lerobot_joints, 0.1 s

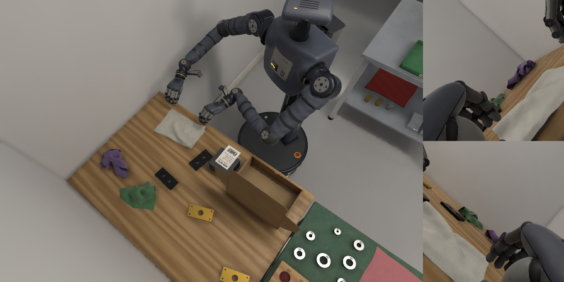R joints 9 53 -23 89 137 -25 -91, 572 -293 61, 53 39 -76, 57 50 65, 24, tips 15 28 124, 21 67 125, 4 66 125, -12 67 121, -27 69 109. L joints 45 0 -97 91 -34 -97 86, 496 -102 62, 67 13 -73, -74 10 -66, 25, tips 15 -27 124, 21 -66 125, 4 -67 125, -12 -67 121, -28 -69 109. Torso joints 729. Base. Camera 817 621 1386, -20 -40 -89, -85 52 -5
{"right_j1.pos": 9.0, "right_j2.pos": 53.0, "right_j3.pos": -23.4, "right_j4.pos": 88.7, "right_j5.pos": 136.6, "right_j6.pos": -25.0, "right_j7.pos": -90.9, "right_grip.pos": 25, "right_thumb_x.pos": 14.9, "right_thumb_y.pos": 27.6, "right_thumb_z.pos": 123.9, "right_index_x.pos": 21.0, "right_index_y.pos": 66.6, "right_index_z.pos": 125.2, "right_middle_x.pos": 4.2, "right_middle_y.pos": 66.0, "right_middle_z.pos": 125.2, "right_ring_x.pos": -12.4, "right_ring_y.pos": 67.0, "right_ring_z.pos": 121.4, "right_little_x.pos": -27.2, "right_little_y.pos": 69.3, "right_little_z.pos": 108.9, "left_j1.pos": 45.3, "left_j2.pos": 0.2, "left_j3.pos": -97.0, "left_j4.pos": 90.8, "left_j5.pos": -33.8, "left_j6.pos": -96.9, "left_j7.pos": 86.2, "left_grip.pos": 26, "left_thumb_x.pos": 14.9, "left_thumb_y.pos": -26.7, "left_thumb_z.pos": 124.0, "left_index_x.pos": 20.9, "left_index_y.pos": -66.4, "left_index_z.pos": 125.0, "left_middle_x.pos": 3.9, "left_middle_y.pos": -66.7, "left_middle_z.pos": 125.0, "left_ring_x.pos": -12.2, "left_ring_y.pos": -66.7, "left_ring_z.pos": 121.3, "left_little_x.pos": -27.6, "left_little_y.pos": -68.6, "left_little_z.pos": 108.9, "t1.pos": 729.3, "forward.pos": 0.0, "left.pos": 0.0, "turn_left.pos": 0.0}

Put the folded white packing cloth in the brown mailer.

{"right_j1.pos": 21.0, "right_j2.pos": 63.2, "right_j3.pos": -40.4, "right_j4.pos": 93.8, "right_j5.pos": 129.3, "right_j6.pos": -17.6, "right_j7.pos": -72.2, "right_grip.pos": 25, "right_thumb_x.pos": 14.8, "right_thumb_y.pos": 27.7, "right_thumb_z.pos": 123.9, "right_index_x.pos": 21.3, "right_index_y.pos": 67.1, "right_index_z.pos": 125.4, "right_middle_x.pos": 4.2, "right_middle_y.pos": 66.1, "right_middle_z.pos": 125.2, "right_ring_x.pos": -12.0, "right_ring_y.pos": 66.6, "right_ring_z.pos": 121.1, "right_little_x.pos": -27.1, "right_little_y.pos": 69.3, "right_little_z.pos": 108.9, "left_j1.pos": 46.9, "left_j2.pos": 3.9, "left_j3.pos": -94.1, "left_j4.pos": 97.5, "left_j5.pos": -28.0, "left_j6.pos": -93.3, "left_j7.pos": 83.0, "left_grip.pos": 26, "left_thumb_x.pos": 14.8, "left_thumb_y.pos": -26.8, "left_thumb_z.pos": 124.0, "left_index_x.pos": 21.0, "left_index_y.pos": -67.2, "left_index_z.pos": 125.1, "left_middle_x.pos": 3.8, "left_middle_y.pos": -66.5, "left_middle_z.pos": 124.9, "left_ring_x.pos": -12.1, "left_ring_y.pos": -66.7, "left_ring_z.pos": 121.3, "left_little_x.pos": -27.6, "left_little_y.pos": -68.6, "left_little_z.pos": 108.8, "t1.pos": 729.4, "forward.pos": 0.0, "left.pos": 0.0, "turn_left.pos": 0.0}
